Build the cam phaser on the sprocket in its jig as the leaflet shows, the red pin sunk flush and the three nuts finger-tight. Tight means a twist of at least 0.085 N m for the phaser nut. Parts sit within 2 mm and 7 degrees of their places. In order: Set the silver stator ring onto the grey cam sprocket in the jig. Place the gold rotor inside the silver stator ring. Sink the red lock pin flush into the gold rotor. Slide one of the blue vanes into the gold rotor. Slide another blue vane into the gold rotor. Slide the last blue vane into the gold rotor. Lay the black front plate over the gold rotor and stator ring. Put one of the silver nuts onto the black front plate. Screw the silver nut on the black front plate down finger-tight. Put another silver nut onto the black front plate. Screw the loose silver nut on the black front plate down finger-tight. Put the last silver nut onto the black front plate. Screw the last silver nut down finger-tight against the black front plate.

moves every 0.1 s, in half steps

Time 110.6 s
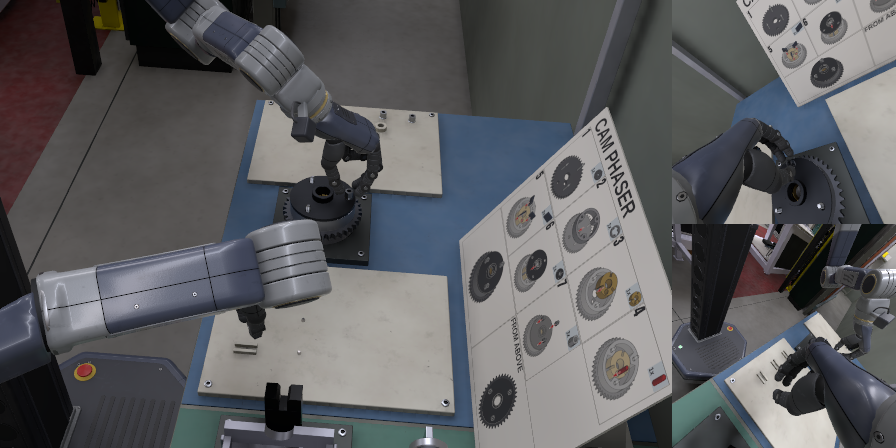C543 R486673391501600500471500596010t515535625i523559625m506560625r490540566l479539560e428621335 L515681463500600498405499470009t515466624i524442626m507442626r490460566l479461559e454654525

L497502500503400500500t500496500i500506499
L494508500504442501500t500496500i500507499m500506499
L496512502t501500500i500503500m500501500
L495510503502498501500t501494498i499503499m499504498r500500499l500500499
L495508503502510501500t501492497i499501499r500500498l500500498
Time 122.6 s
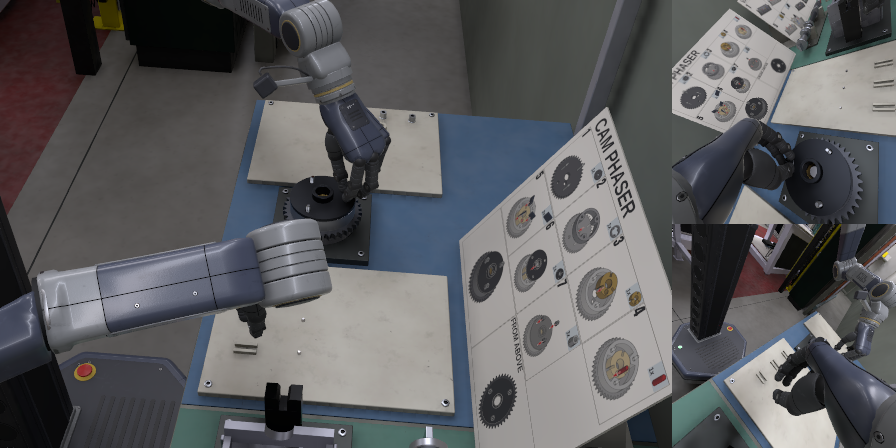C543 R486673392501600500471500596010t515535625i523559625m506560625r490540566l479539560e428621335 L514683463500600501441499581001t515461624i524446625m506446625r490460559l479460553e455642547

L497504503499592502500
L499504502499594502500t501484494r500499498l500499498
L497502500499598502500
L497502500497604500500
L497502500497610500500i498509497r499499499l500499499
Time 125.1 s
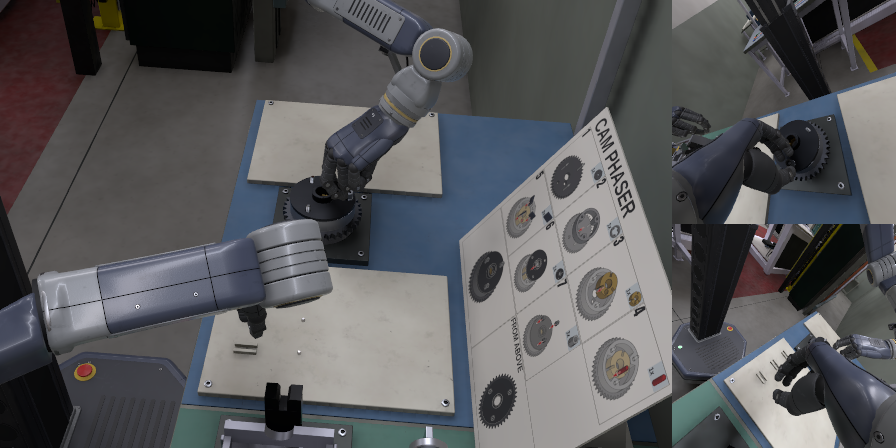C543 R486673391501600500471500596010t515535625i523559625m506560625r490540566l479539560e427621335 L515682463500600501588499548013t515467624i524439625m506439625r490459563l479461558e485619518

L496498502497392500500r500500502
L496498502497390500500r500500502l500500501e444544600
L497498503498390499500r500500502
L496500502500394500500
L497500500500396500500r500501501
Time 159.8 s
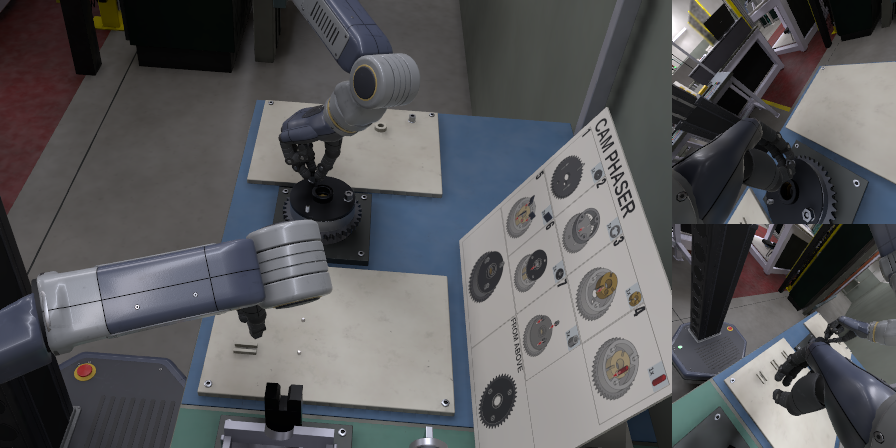C543 R486673391501600500471500596010t515535625i523559625m506560625r490540566l479539560e427621335 L501682472500600499583500445004t515465624i524444625m506446625r490459556l478458551e487610518

L499496502t500503500i500495500m500496500
Lm500496500
Lm500495500r500500501l500501501
Li500499500r500501504
L496498499l501502505
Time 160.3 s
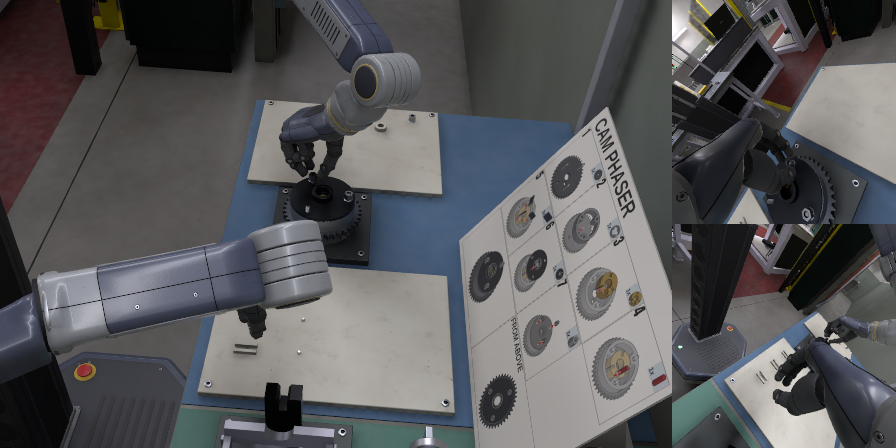C543 R486673391501600500471500596010t515535625i523559625m506560625r490540566l479539560e427621335 L501681472500600500583500445013t515467624i524440625m506440625r490459558l478459552e487610517

Li500499500m501499500r500501507l501501503
L497500500l501501506
Lr500500504
Lr500500502l500501504
Lr500500502
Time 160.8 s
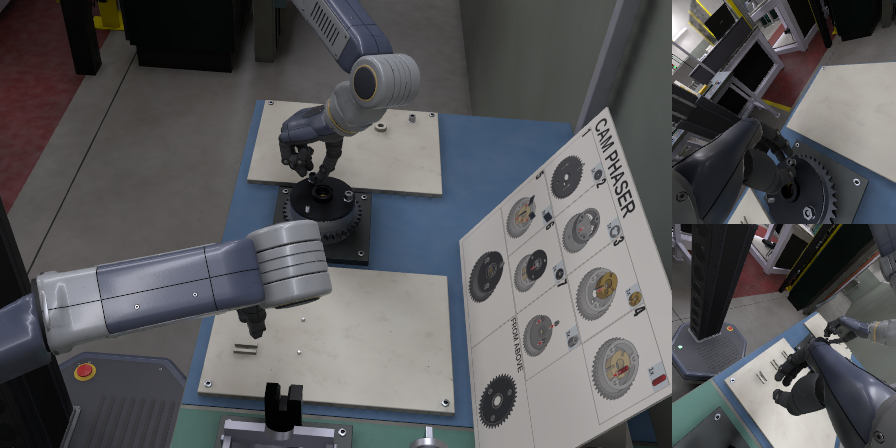C543 R486673391501600500471500596010t515535625i523559625m506560625r490540566l479539560e427621335 L501681471500600500583500445013t515467624i524439625m507439625r490460565l478461559e487610517

L497498503498470499500
L499498504498426499500e490520539
L499500504499400502500
L499500504499392502500e474528573
L499500504500390500500
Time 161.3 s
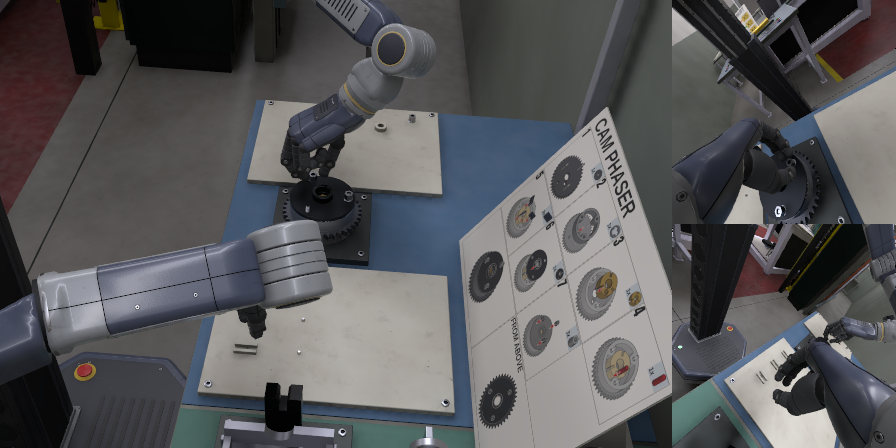C543 R486673391501600500471500596010t515535625i523559625m506560625r490540566l479539560e427621335 L501682472501600500598499521013t515467624i524439625m507439625r490460566l478461560e483616529

L496498505500392500500e452530588
L495498503497392500500
L496498502497392500500e432530587
L497500503500392500500
L497500503500392500500e427520571
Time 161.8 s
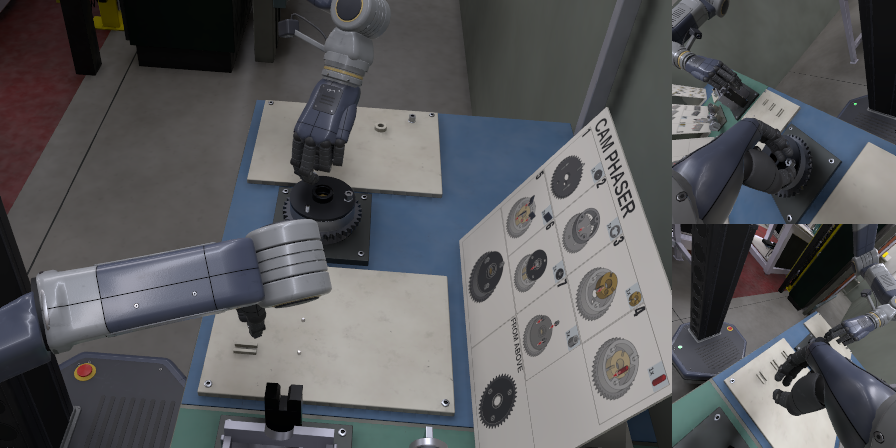C543 R486673391501600500471500596010t515535625i523559625m506560625r490540566l479539560e427621335 L501682472500600500531499595013t515467624i524439625m507439625r490460566l478461560e466624553

L497500500498398499500
L494498500498406499500e439520539
L494498500499412502500e440536520
L496500499499414502500
L497500500500414500500e454556486
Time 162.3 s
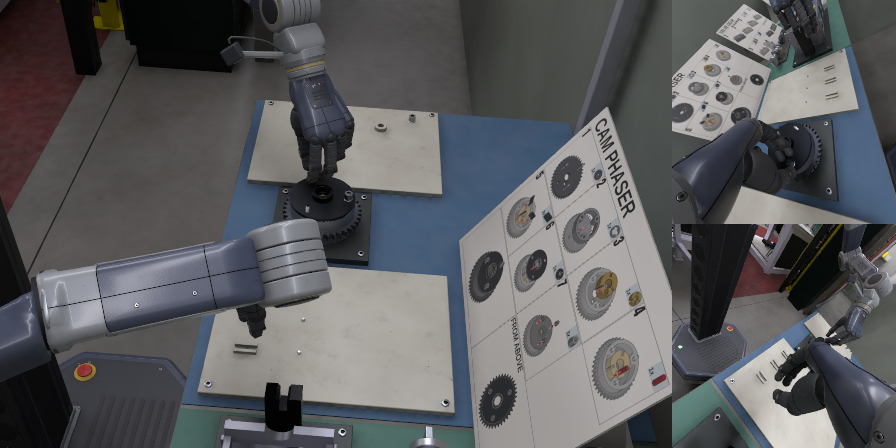C543 R486673391501600500471500596010t515535625i523559625m506560625r490540566l479539560e427621335 L501682472500600500446500584013t515467624i524439625m507439625r490460566l478461560e449632562

L497500500500410500500
L498500499500402500500
L500500500500394500500
L500498500502392501500e495576397
L497500500502392501500t500495500i500504500m500504500
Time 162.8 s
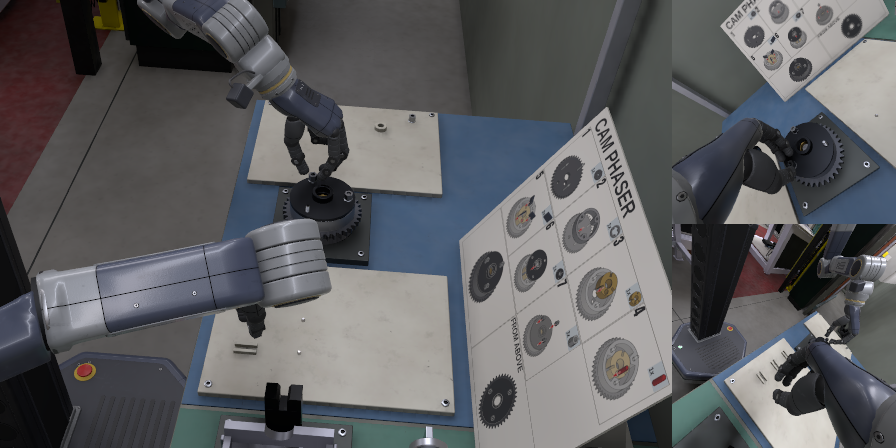C543 R486673391501600500471500596010t515535625i523559625m506560625r490540566l479539560e428621335 L501681471501600498400501503013t515467624i524439625m507439625r490460566l478461560e440654543

L496504502504394501500e533536393
L493508502503414503500t500495500i500504500m500504500
L494510500502458501500t500495500i500504500m500504500
L496512502503490500500t500501500i500504500m500504500
L496510505i500505500m500499500
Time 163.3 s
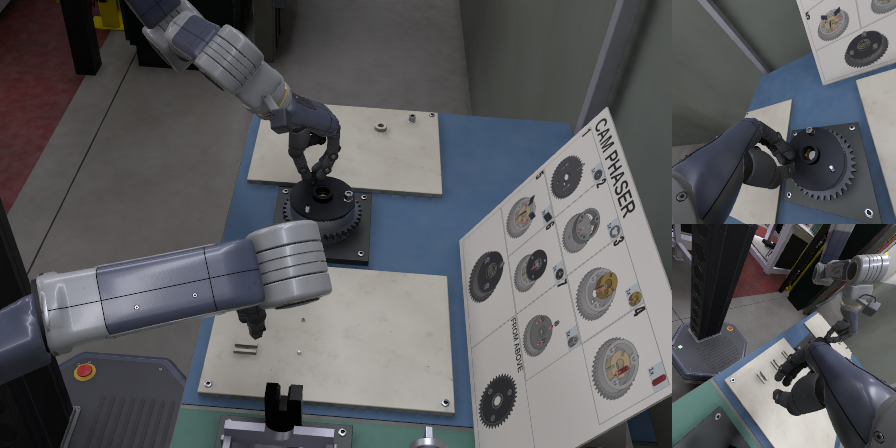C543 R486673391501600500471500596010t515535625i523559625m506560625r490540566l479539560e428621335 L501682471502600499411501455005t516464625i524446625m507444625r490460566l478461560e444659527

L496508505502520501500t500498499m499500500
L499506502502560501500t500490498i499502499m499503499r500500499l501500499e475492553
L499502502502590501500t500485496i498504498m499506498r500500497l501500497
L496500505500604500500t501482494i498505497m500507497e483458602
L498500506501608498500t500481493i498506497m500508496r500500497
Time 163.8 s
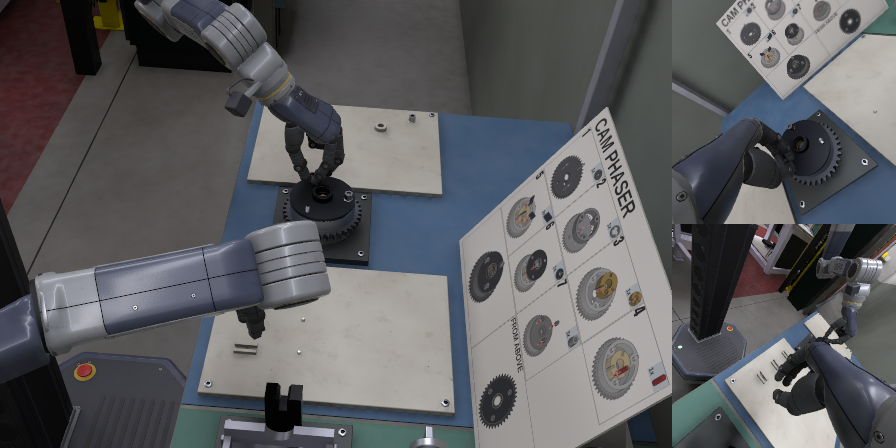C543 R485673391501600500471500596010t515535625i523559625m506560625r490540566l479539560e428621335 L501683471500600499403501524002t517462625i523447625m506444626r490460563l479461557e439655543

L498502506501604498500r500500497l501499497
L499502504500600500500m500510495
L499502504500594500500r500500497
L500502506500586500500t498483494r500499497l500500498
L502502504500584500500m499509496l500500498
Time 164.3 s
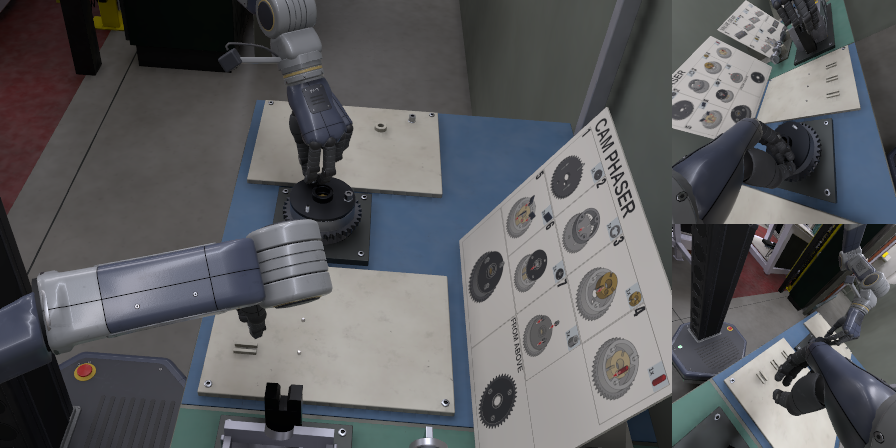C543 R486673391501600500471500596010t515535625i523559625m506560625r490540566l479539560e428621335 L500683472501600500458500591002t517461625i523447625m507443625r490460559l479460554e449631562

L502502504500584500500
L502500504500584500500t497483493i499506498m499510495r500499498l500499498
L503500503500594500500
L503502500500604500500
L501500498500610500500t496485494r500499499l500499499e580478424
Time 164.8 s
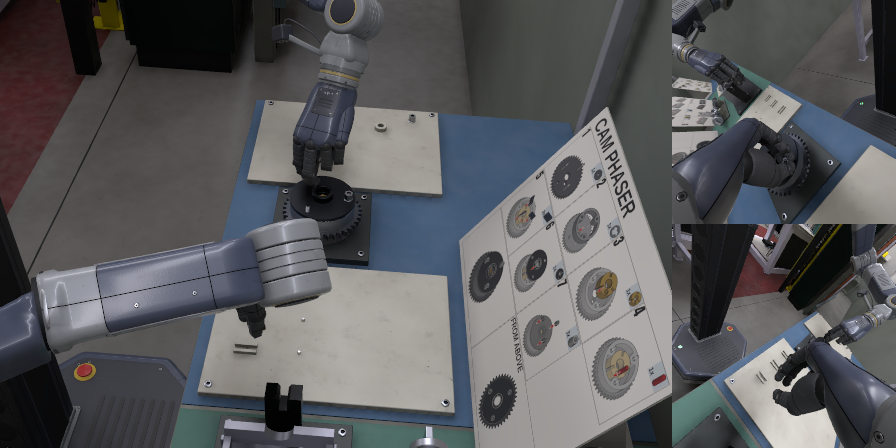C543 R486673392501600500471500596010t515535625i523559625m506560625r490540566l479539560e428621335 L501683472501600499544500590000t517460624i523448624m506442626r490459557l479459551e464625554

L501500498501612498500i499504498m500512494
L500500497501610498500e575468406
L498500496500610500500i499503499m500511495r499499499
L498500496502610501500e552466402
L497500497503612500500
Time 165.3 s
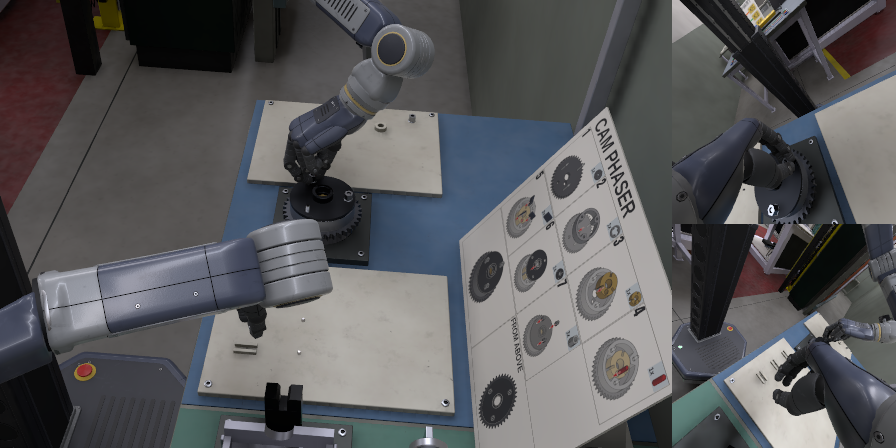C543 R486673391501600500471500596010t515535625i523559625m506560625r490540566l479539560e428621335 L501684472501600499600500507000t517460624i523449624m506442626r490457556l478458551e482616531

L495500496501612498500e530470414
L495498496501608498500t496487495i500502499
L494492498502574501500t498495498i500501500m500505498
L493484499502530501500t500501500i500499500m500499500
L493484499t500502500i500498500m500498500
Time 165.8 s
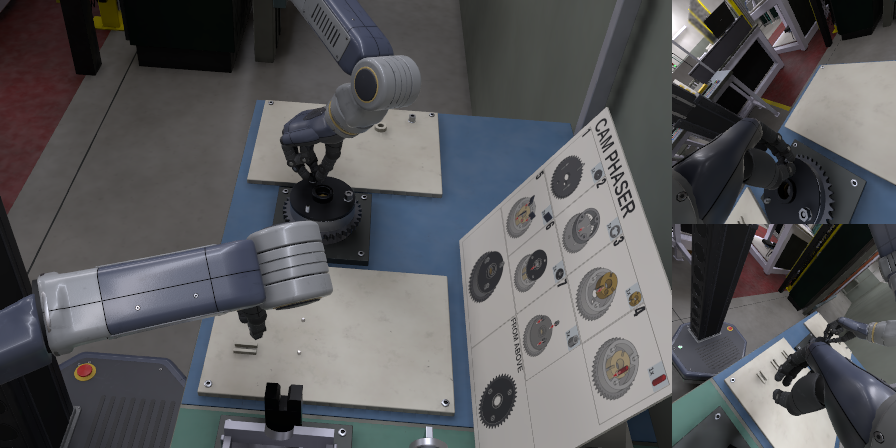C543 R486673391501600500471500596010t515535625i523559625m506560625r490540566l479539560e427621335 L502682472501600499584499445003t517463625i523448624m507442626r490457556l478458551e487611518

Lt500502500i500497500m500496500
Lt500503500i500495500m500495500
Lt500503500m500498500
hold
L499500502500496500500t499502500i500497501r500501502l500501501
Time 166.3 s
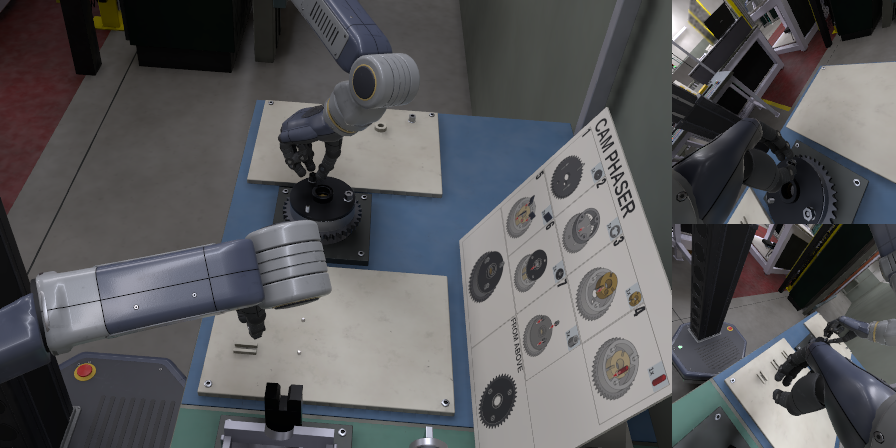C543 R486673391501600500471500596010t515535625i523559625m506560625r490540566l479539560e427621335 L501682471500600499584499445011t516466625i523443624m507438626r490457556l478458551e487610517

L500500503500462500500i500497501r500502506l501502505e495504517
L499498504500418500500i500497501r500501505l500502504
L499498504499396502500r500501503l501501506e480526562
L499500504497392500500i500498500m500501499r500500502
L496500505498392499500r500500502l501500504e462528586
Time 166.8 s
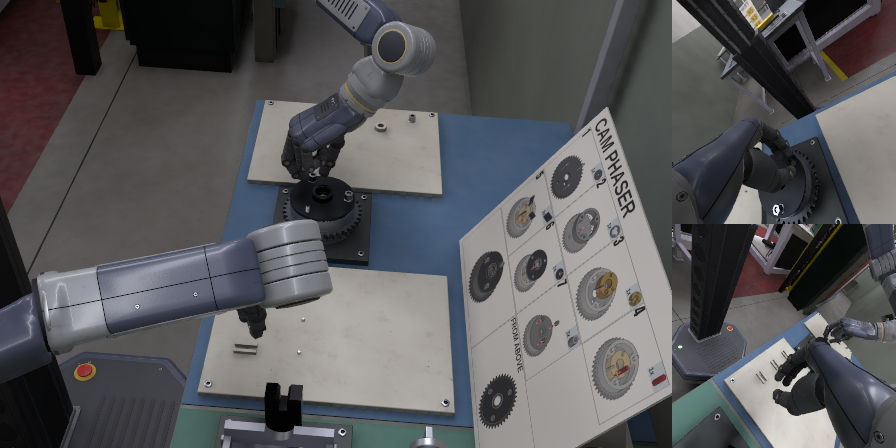C543 R486673391501600500471500596010t515535625i523559625m506560625r490540566l479539560e427621335 L501682472501600500597499525013t516467625i523440625m507439625r490459562l479461558e483616530

L495498503499392502500t499500500r500500502l500500502
L497498503499392502500r500500502e441530589
L497500503498392499500r500500502
L496500502498392499500r500500502e427522580
L496498502499392502500
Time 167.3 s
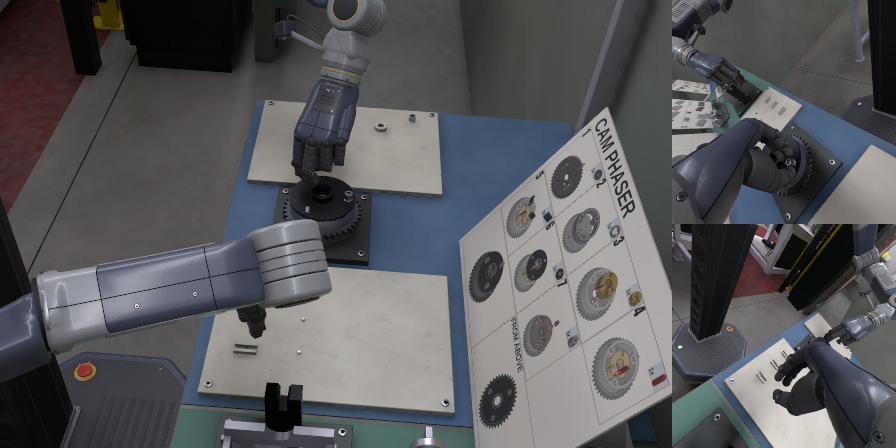C543 R486673391501600500471500596010t515535625i523559625m506560625r490540566l479539560e427621335 L501682472500600500527500596013t515467625i523439625m507439625r490459565l478461559e465623554

L496498502499398502500
L496500499500406500500e438528534
L496500499500410500500e431562509
L496498499498412499500e434576490
L497498500500412500500
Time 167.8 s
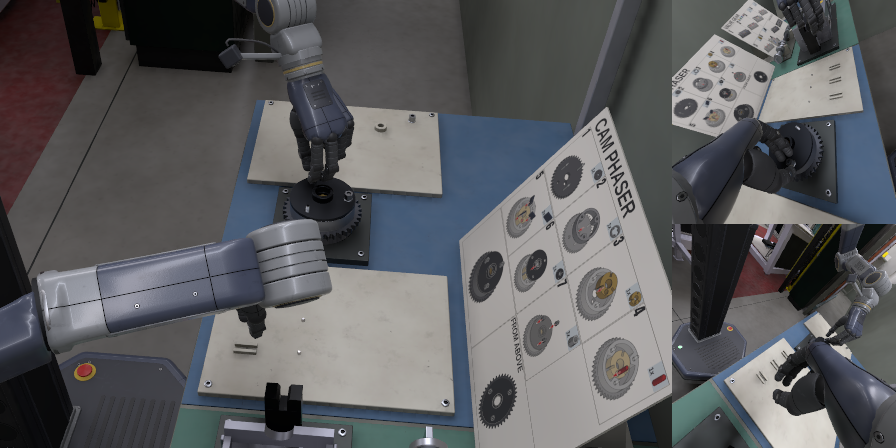C543 R486673391501600500471500596010t515535625i523559625m506560625r490540566l479539560e428621335 L501682472500600499442501581013t515467625i523439625m507439625r490459565l478461559e447635561

L498500499500408500500
L498500499500400500500
L497500500502394501500
L499500502502392501500t500497500i500502500m500502500
L497502500502392501500t500494500i500504500m500504500e518546391
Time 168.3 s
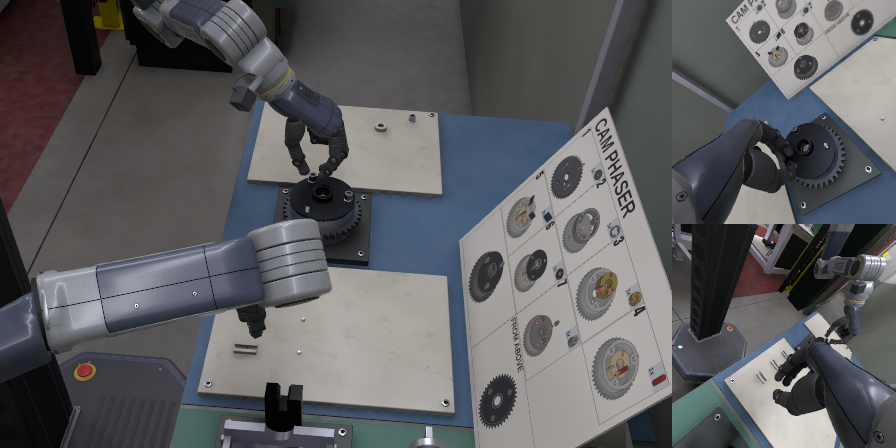C543 R486673391501600500471500596010t515535625i523559625m506560625r490540566l479539560e428621335 L501681471501600497400500497011t515466625i523440625m507440625r490459565l478461559e438656540

L494504500503396503500i500504500m500504500e548516406
L494508500504428501500t500495500i500505500m500504500
L496512502503470500500t500500499i500505500m500504500
L496512505i500505500m500504500
Li500505500m500499500
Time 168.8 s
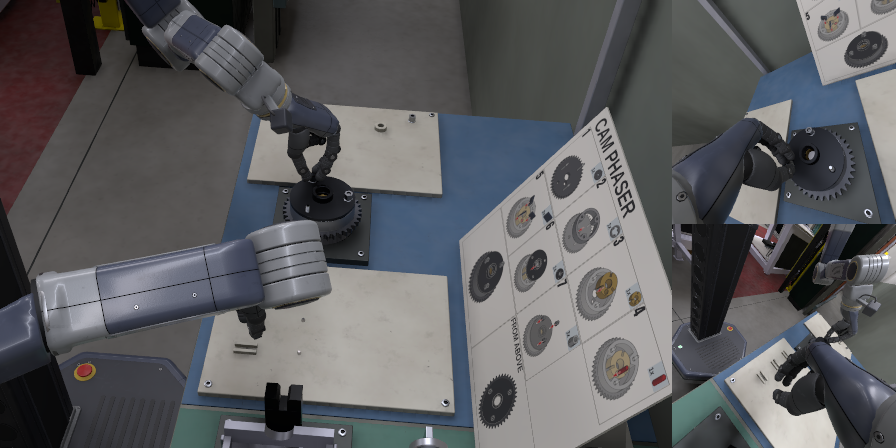C543 R486673391501600500471500596010t515535625i523559625m506560625r490540566l479539560e428621336 L501682471502600498411501455004t516464624i524447626m507444626r490459565l478461559e444659527

L496508505503530503500t500492498i500501499m499502499e488498526
L497508503503572503500t500488497i499501498m499503498r500500498l501500498e470492564
L496504505503598500500t500487497i499501498m500505498r500500497e471476591
L498502506501608498500t499486496m500505498l501500497
L499504507502608501500i500502500r500500497e507428607
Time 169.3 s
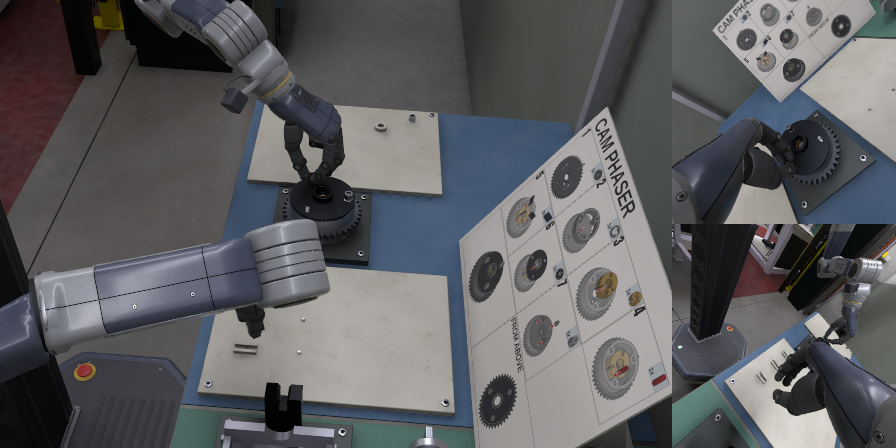C543 R485673391501600500471500596010t515535625i523559625m506560625r490540566l479539560e428621335 L500683471501600499404501529002t517462625i523447624m506444625r490459563l479460557e439654544

L499506504502604501500t498486495i499503499m500507497r500500497l500500498
L500506503500600500500t498485495i499505499l500500498
L499504502500592500500t498484495i498506498r500499497l500499498
L497504503500586500500t499483494m499507497l501499498
L500504503500586500500
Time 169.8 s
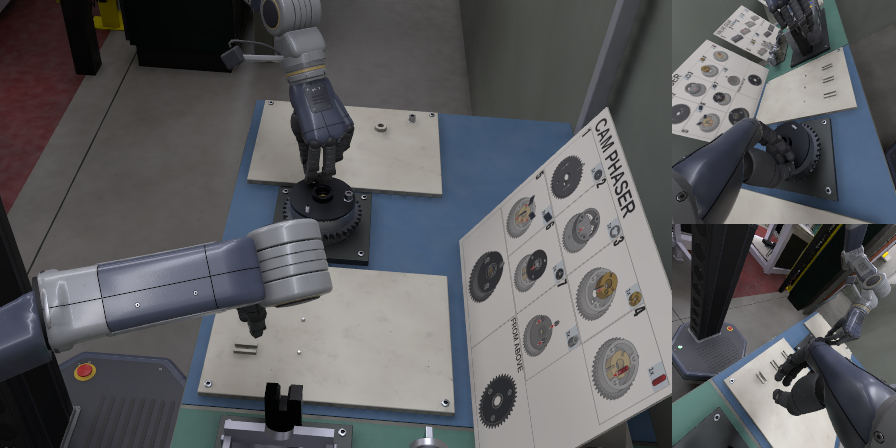C543 R486673392501600500471500596010t515535625i523559625m506560625r490540566l479539560e428621336 L501683472500600500462500592001t516461625i523446625m506445625r490459559l479459553e450629563

L500504503500586500500t499483493i499507497r500499498l500499498
L502502501500588497500
L500502500498596499500
L501502498500606500500t498484494i498507497r500499498l500499499
L500502497500612500500e581476420
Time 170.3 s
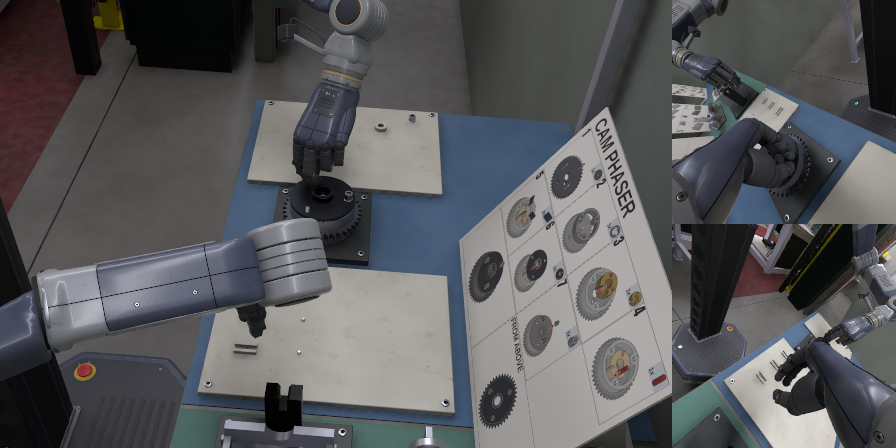C543 R486673392501600500471500596010t515535625i523559625m506560625r490540566l479539560e428621336 L501683472501600500550500587000t516460624i524446625m505445625r490458556l478458551e466624553

L500502497500612500500
L497502497500612500500e570468405
L497502497500612500500e563456404
L497500497500612500500
L496500499501612498500e538472405
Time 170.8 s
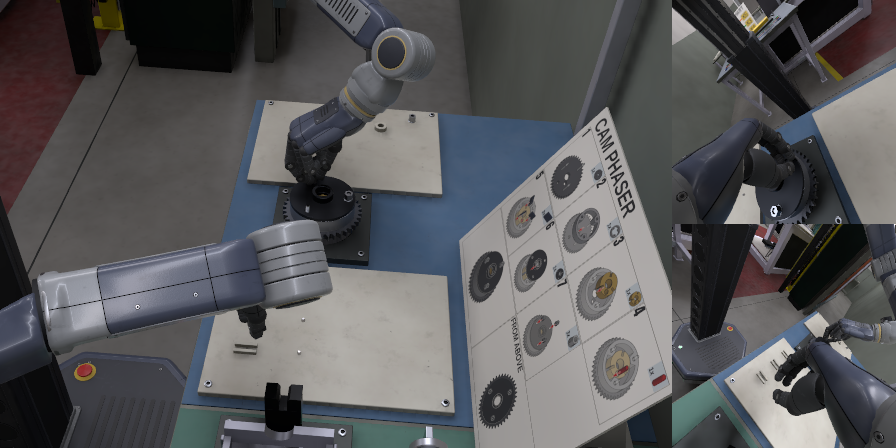C543 R486673391501600500471500596010t515535625i523559625m506560625r490540566l479539560e427621335 L502683472501600499600499500000t516461624i524446625m505445625r490457556l478458551e483615529

L496502499501612498500
L496498499502600501500t498489496i498505498m500505498e518472434
L494492500502560501500t499497499i500501500m500501500
L496486502t500501500i500499500m500499500
L496488502t500502500i500498500m500498500
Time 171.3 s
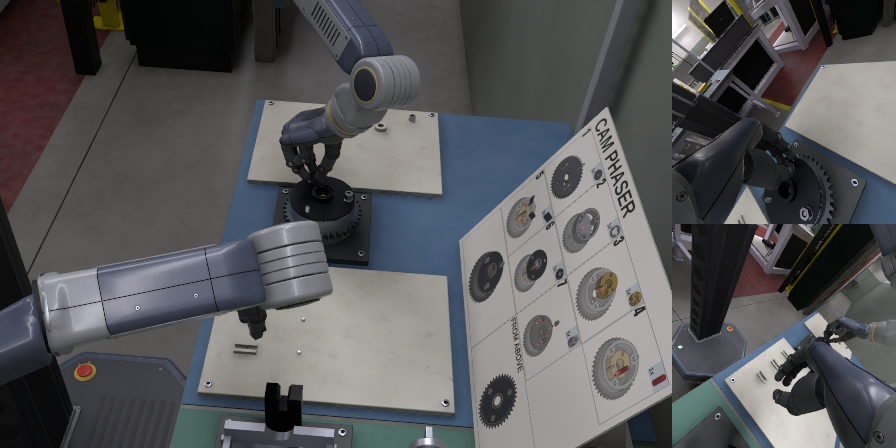C543 R486673391500600500471500596010t515535625i523559625m506560625r490540566l479539560e427621335 L501682472501600500584499446003t515463625i524445625m505444625r490457556l478458551e488609517

L496492502t500503500i500497500m500497500
Lt500504500i500496500m500496500
Li500496500r500500501l500500501
Lm501498500r500500503l500502503
L499500502500490500500t500501500i500498500r500501504l501503504
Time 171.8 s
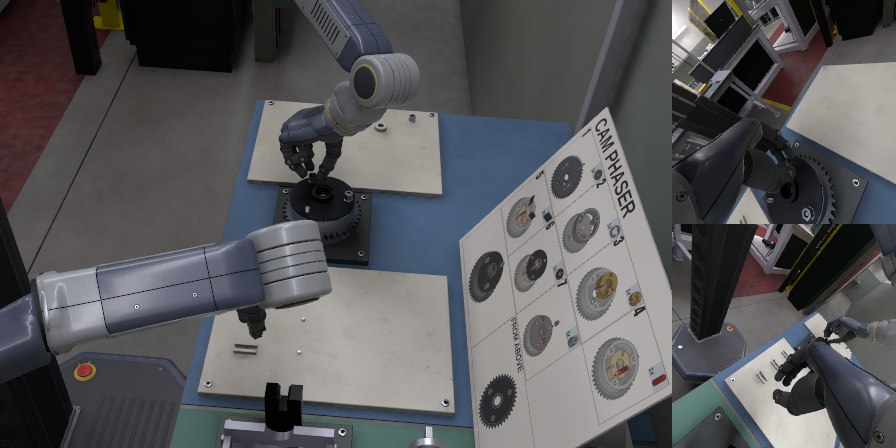C543 R486673391501600500471500596010t515535625i523559625m506560625r490540566l479539560e427621335 L501682471501600500584499446011t515466625i524440625m506440625r490457558l478459553e488609517

L497500503499450502500m501499500r500502507l500501504
L497500503499410502500r500501504l500500502e486522549
L499500504500394500500r499499503l500500502
L499498504498392499500r500500502e470524583
L496498505497392500500r500500502l500500502
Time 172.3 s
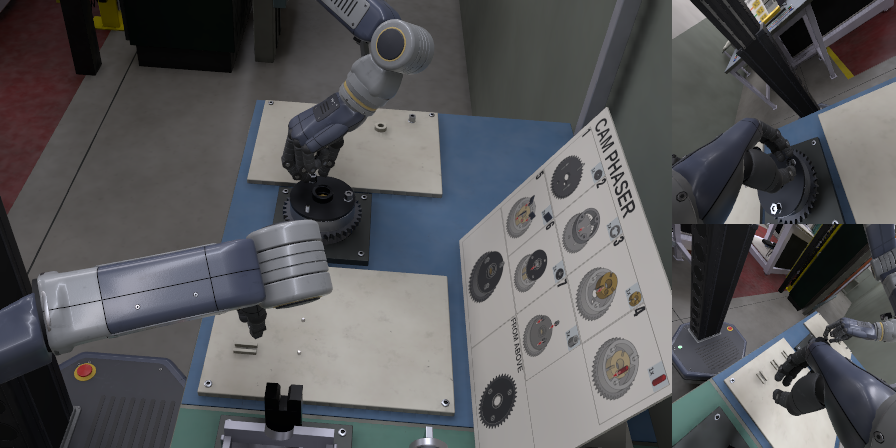C543 R486673391501600500471500596010t515535625i523559625m506560625r490540566l479539560e427621335 L501682472501600500595499531012t515467625i524440625m506439625r490459564l478460557e483614532

L497498503499392502500e449526591
L496500502499392502500r500501501l500500502
L496500502498392499500r500501501e432524587
L497498503498392499500
L496498502499394502500r500500501l501501501e434508567
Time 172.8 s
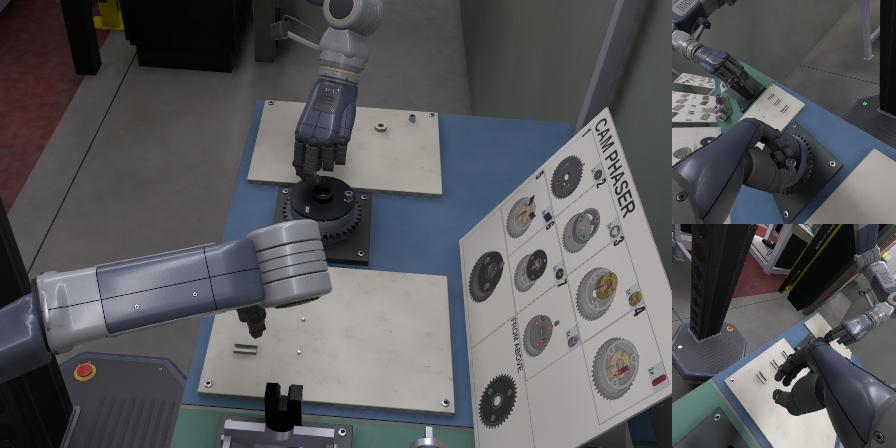C543 R486673391501600500471500596010t515535625i523559625m506560625r490540566l479539560e427621335 L501682472500600500521500598012t515467625i524440625m506439625r490460565l478460559e465621556

L496500502500402500500
L496500502498412499500e454506534
L496500499497418500500e443550514
L494500498499420502500e440580493
L496498499500418500500
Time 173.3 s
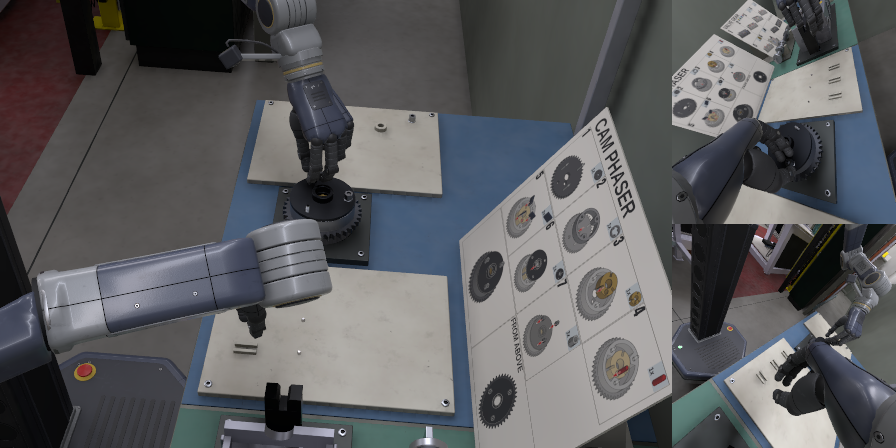C543 R486673391501600500471500596010t515535625i523559625m506560625r490540566l479539560e428621335 L500682472500600499442501582012t515467625i524440625m506439625r490460566l479461560e449630563

L498498499501412498500
L500500500502406501500
L500500500502398501500
L497500500502394501500t500499500
L497502500502392501500t500495500i500504500m500504500
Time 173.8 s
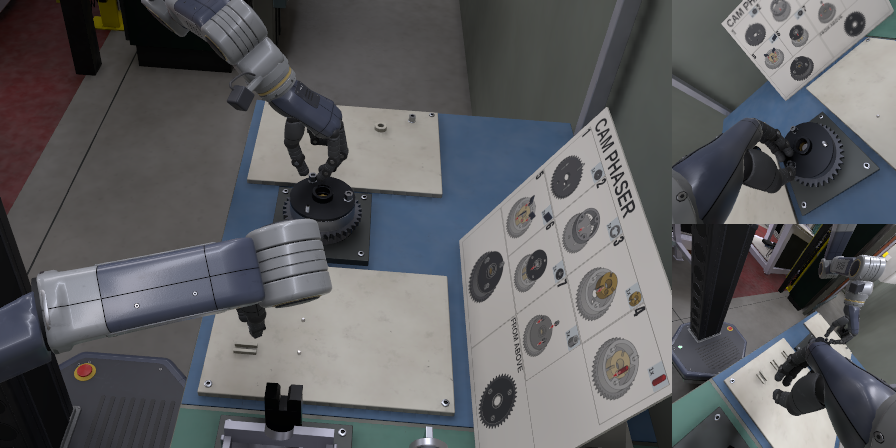C543 R486673391501600500471500596010t515535625i523559625m506560625r490540566l479539560e428621335 L501681471500600498400500501012t515466625i524440625m506439625r490460566l479461560e441653544

L496504502502394501500e531536392
L493506502504420501500t499495500i500504500m500504500
L496512502504462501500t499495500i500504500m500505500
L497514503t499500500i500504500
L496510505i500505500m500499500
